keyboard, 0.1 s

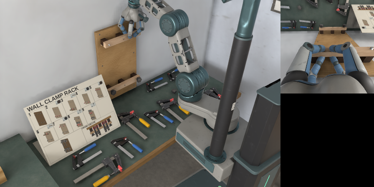R -49 691 1409, -12 98 12, -99 -13 7, 27, tips 0 -22 157, 22 0 156, 0 24 157, -24 0 157. Base. Camera 1119, 0 61 79, 100 0 0

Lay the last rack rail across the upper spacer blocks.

> a1 w1 x14
